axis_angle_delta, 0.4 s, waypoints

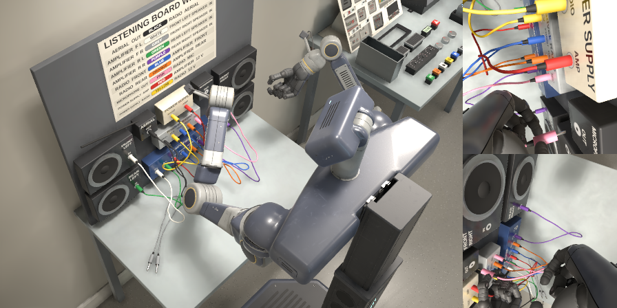R 476 -239 383, 38 92 -9, 9 -14 -99, 12, tips 18 28 107, 18 66 107, 7 43 74, -10 40 66, -21 39 59. L 593 -134 317, 53 -77 -35, 2 -40 91, 1, tips 18 -35 106, 19 -57 108, 6 -45 62, -10 -44 55, -22 -42 51. Base. Camera -272 718 1571, 42 -45 -79, -71 -70 2

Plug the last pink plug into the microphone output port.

right position: 0.0 0.0 0.0; rotation: -0.84 -0.54 -0.06 0.1; thumb: 0.0 0.1 0.0; index: 0.0 0.0 0.0; middle: 0.0 0.0 0.0; ring: 0.0 0.0 0.0; little: 0.0 0.0 0.0
left position: 0.8 0.1 0.1; rotation: 0.03 0.40 -0.92 7.1; gripper: 0.0; thumb: 0.1 -0.8 -0.4; index: 0.1 0.9 -0.5; middle: 0.0 0.0 0.0; ring: 0.0 0.0 0.0; little: 0.1 0.0 0.0
base: 0.0 0.0 0.0
